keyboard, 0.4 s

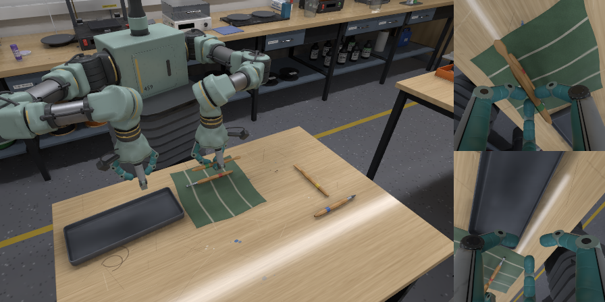R -241 552 587, 1 100 1, -44 0 90, 37, tips 0 -27 133, 23 13 133, -23 13 133. L -42 563 662, 0 100 0, 44 0 -90, 13, tips 0 17 132, 11 -7 132, -11 -7 132. Base. Camera 628, 0 61 79, 100 0 0

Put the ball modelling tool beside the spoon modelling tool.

R> a1 L> a9 f21 s6 x13
